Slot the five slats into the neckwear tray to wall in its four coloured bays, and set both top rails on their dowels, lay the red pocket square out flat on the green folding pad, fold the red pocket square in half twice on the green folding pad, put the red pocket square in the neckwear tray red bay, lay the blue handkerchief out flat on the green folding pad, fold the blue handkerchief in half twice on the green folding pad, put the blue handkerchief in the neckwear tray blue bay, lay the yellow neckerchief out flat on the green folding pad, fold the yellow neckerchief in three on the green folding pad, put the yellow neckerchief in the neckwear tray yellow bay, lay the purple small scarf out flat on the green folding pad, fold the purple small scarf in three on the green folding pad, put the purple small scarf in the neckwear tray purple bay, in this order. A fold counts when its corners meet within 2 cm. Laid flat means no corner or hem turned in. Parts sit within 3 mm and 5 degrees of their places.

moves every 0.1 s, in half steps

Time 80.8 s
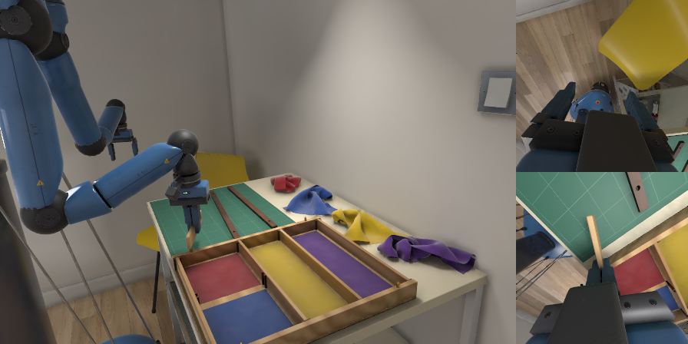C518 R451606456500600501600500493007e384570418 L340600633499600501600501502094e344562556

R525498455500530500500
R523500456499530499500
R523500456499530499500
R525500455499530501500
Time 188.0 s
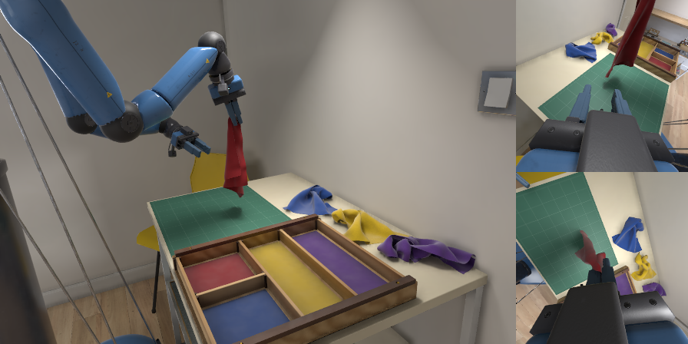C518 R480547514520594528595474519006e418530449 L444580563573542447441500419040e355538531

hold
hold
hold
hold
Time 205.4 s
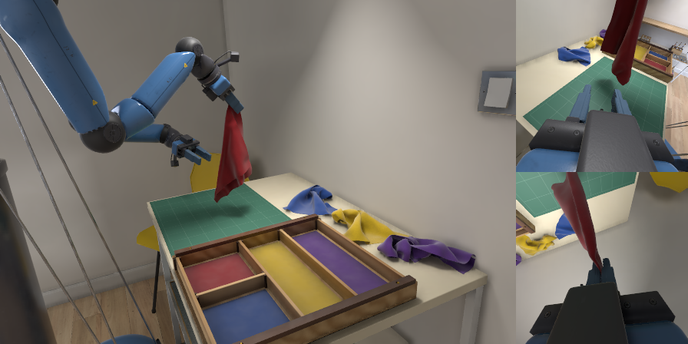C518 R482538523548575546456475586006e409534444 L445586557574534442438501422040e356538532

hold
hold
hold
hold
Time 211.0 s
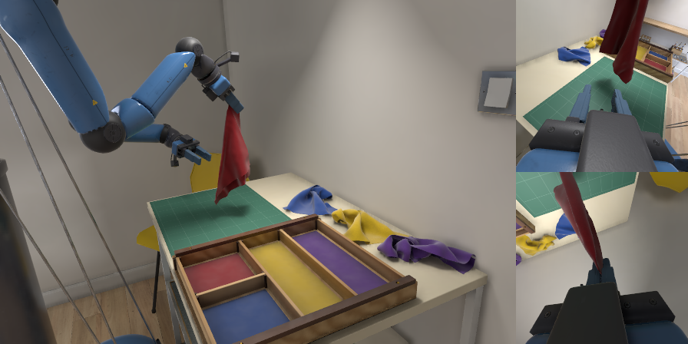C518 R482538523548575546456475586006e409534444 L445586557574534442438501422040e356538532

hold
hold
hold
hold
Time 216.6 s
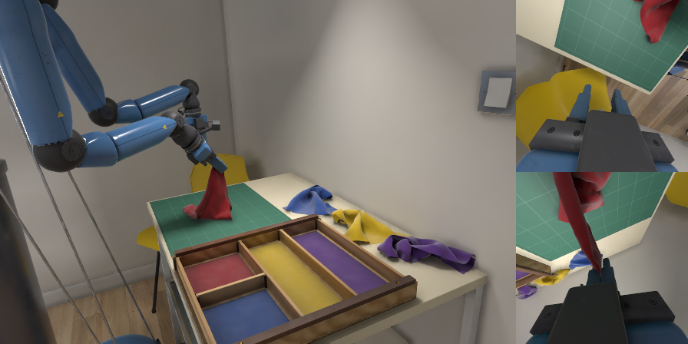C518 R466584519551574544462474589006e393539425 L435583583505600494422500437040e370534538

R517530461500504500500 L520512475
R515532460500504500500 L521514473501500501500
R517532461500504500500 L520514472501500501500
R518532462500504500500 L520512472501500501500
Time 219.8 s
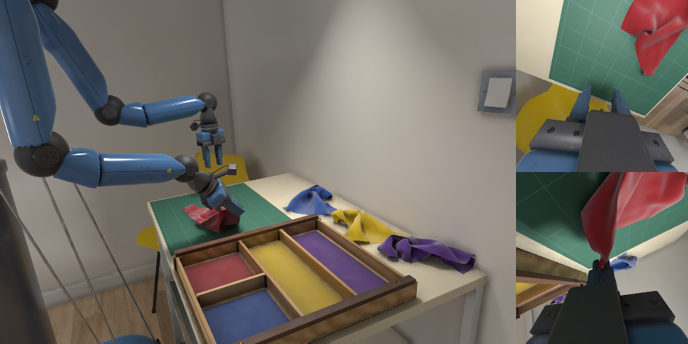C518 R479609490555574539471473592006e388539419 L451594562501600500422500437040e377533532

hold
hold
hold
hold
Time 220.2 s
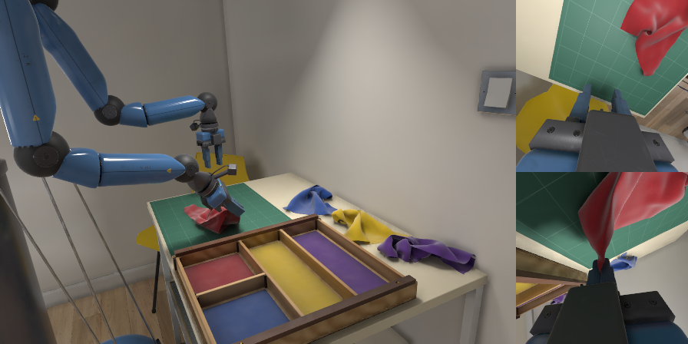C518 R479609490555574539471473592006e388539419 L451594562501600500422500437040e377533532

hold
hold
hold
L501504490500502500491
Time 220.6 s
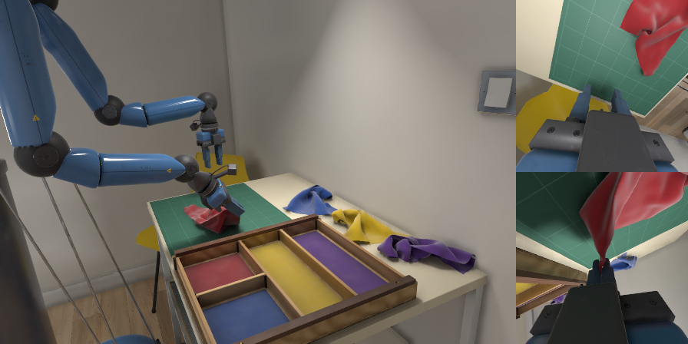C518 R479609490555574539471473592006e388539419 L451594562501600500422500437040e377533532

L505512477500506500500
L510520466500508500500
L512522457500510500500
L513526453500512500500
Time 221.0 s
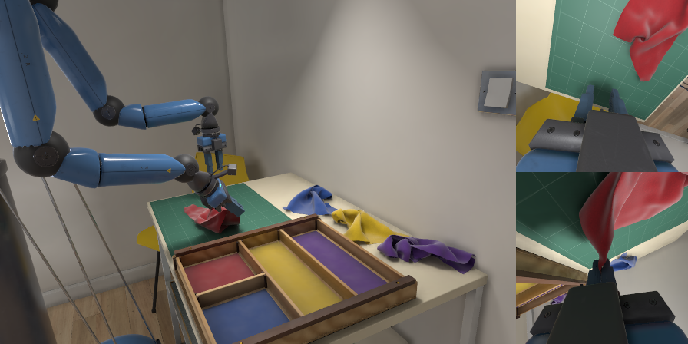C518 R479609490555574539471473592006e388539419 L453597556500600500419500442031e377533530

L513528450500512500500
L516528447500512500500
L516528447500514500500
L516528447500514500500
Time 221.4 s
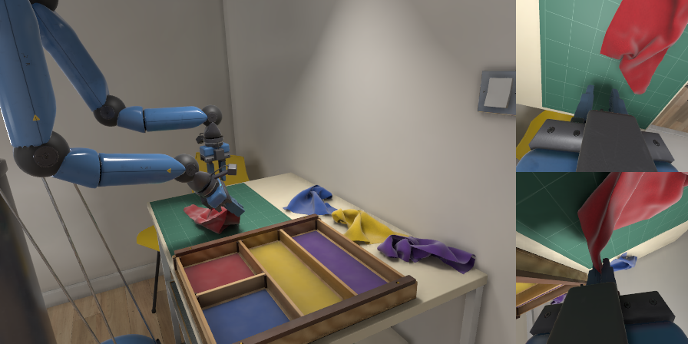C518 R479609490555574539471473592006e388539419 L457604544500600500413500450031e380532527

L515530448500512500500
L513530450500510500500
L511530456501510499500
L508530467500508497500
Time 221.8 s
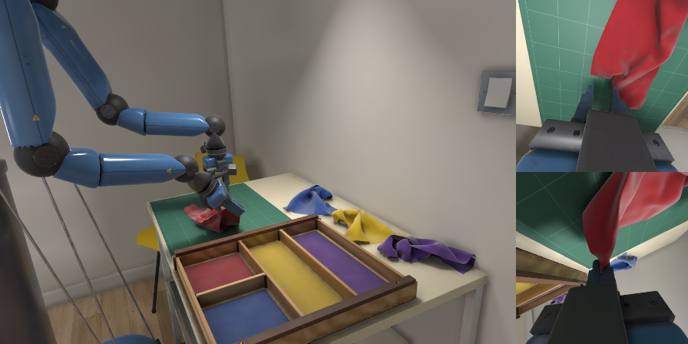C518 R479609490555574539471473592006e388539419 L460611533500600501409500458031e383531524

L506530478499504499500
L505530488
L504530493
L503528494
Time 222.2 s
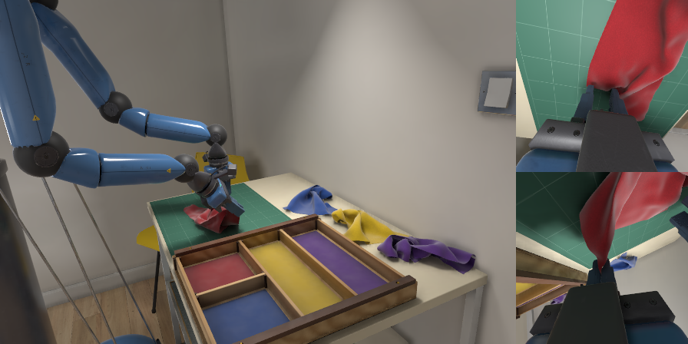C518 R479609490555574539471473592006e388539419 L461618530500600500409500460031e386530523

L503522494
L503516497
L500512497
L499506499
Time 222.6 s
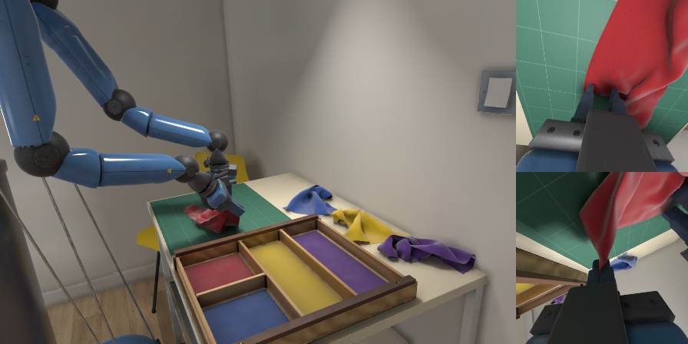C518 R479609490555574539471473592006e388539419 L461622529500600500409500460031e389528523

hold
hold
hold
hold
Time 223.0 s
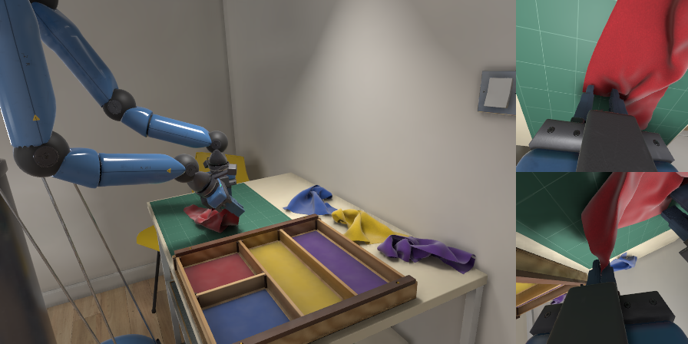C518 R479609490555574539471473592006e388539419 L461622529500600500409501460031e389528523

L500500500
L500502500
L500504500
L500506500
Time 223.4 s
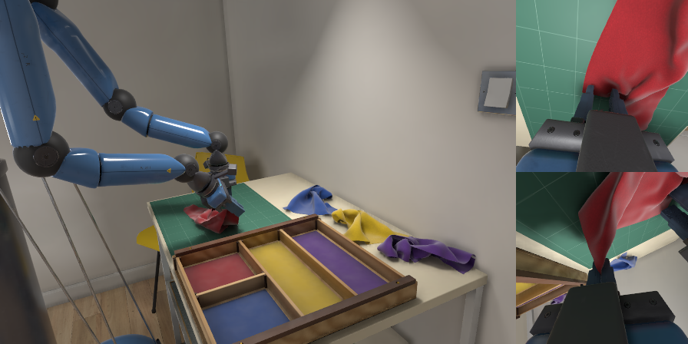C518 R479609490555574539471473592006e388539419 L461623529501600500409501460031e390528523

L500506500
L500506500
L500504500
L500504500
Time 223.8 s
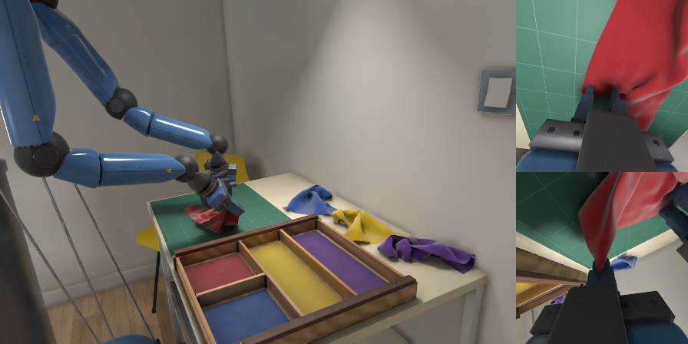C518 R479609490555574539471473592006e388539419 L461624529501600500409501460031e391527523

L500506500500500500492
hold
hold
hold
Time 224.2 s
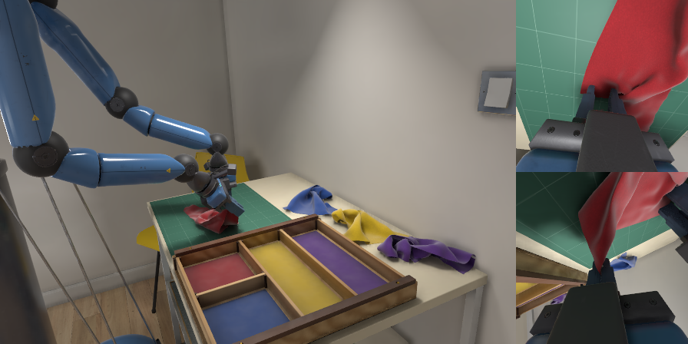C518 R479609489555574539471473592006e388539419 L461624529500600500408500460023e392527523

hold
hold
L500504500500500500490
L500506500500500500490
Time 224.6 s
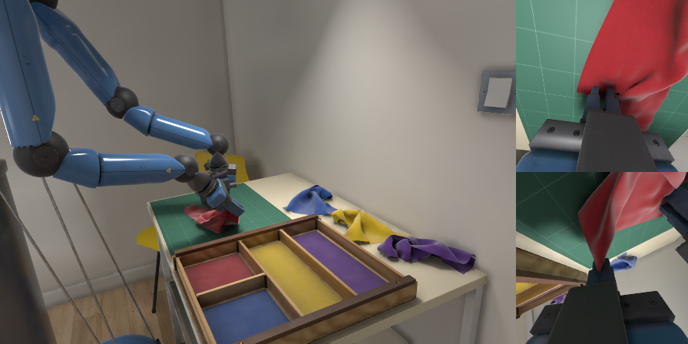C518 R479609490555574539471473592006e388539419 L461624529500600500408500460014e392527523

hold
L500504500
L500504500501500499494
hold
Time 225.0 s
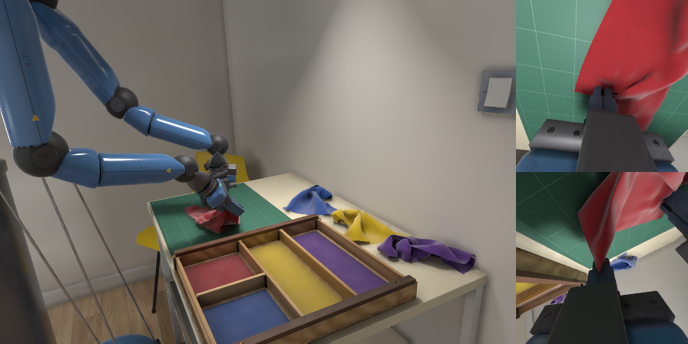C518 R479609490555574539471473592006e388539419 L461624529500600500408500460006e392527523

hold
hold
L500504503500500500495
hold
L500506500
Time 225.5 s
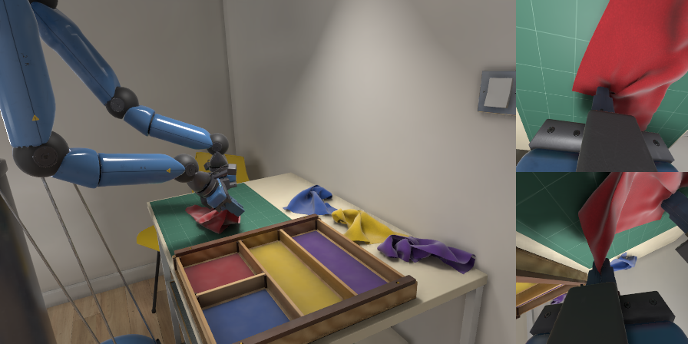C518 R479609489555574539471473592006e388539419 L461624529500600500408500460000e392527523

hold
L500504500
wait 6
L500506500
hold
hold
L500504500
hold
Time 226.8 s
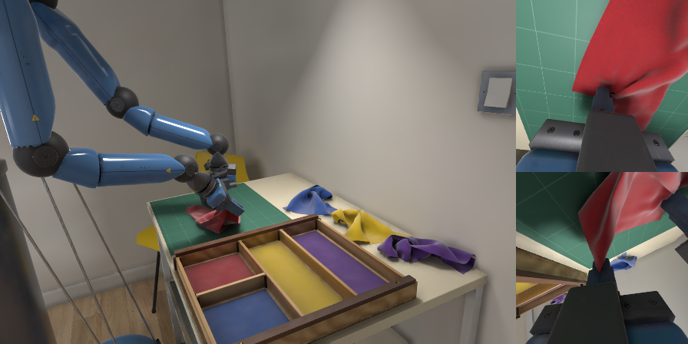C518 R479609490555574539471473592006e388539419 L461624529500600500408500460000e392527523

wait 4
L500506500
hold
L500504500
hold
hold
hold
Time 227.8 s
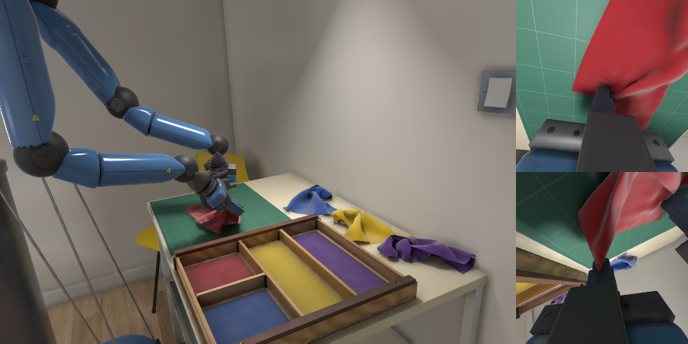C518 R479609490555574539471473592006e388539419 L461624529500600500408500460000e392527523

hold
L499506501
hold
L500504500
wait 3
L500506500
hold
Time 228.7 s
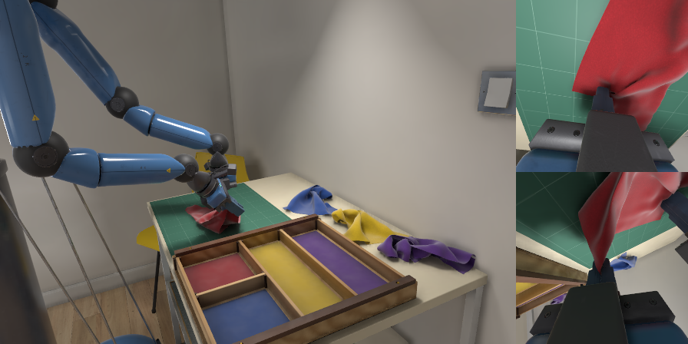C518 R479609490555574539471473592006e388539419 L461624529500600500408500460000e392527523

L499504501
hold
hold
L500506500
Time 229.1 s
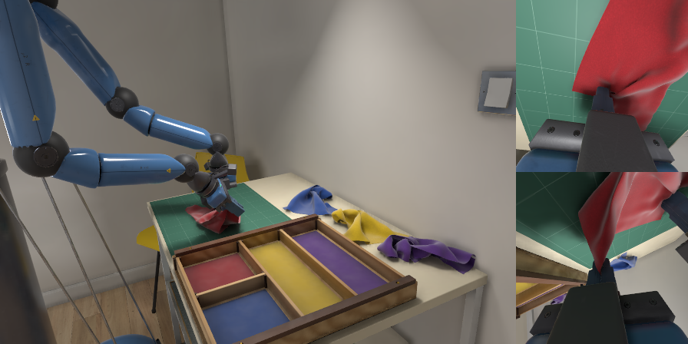C518 R479609490555574539471473592006e388539419 L461624529500600500408500460000e392527523

hold
L500504500
hold
hold
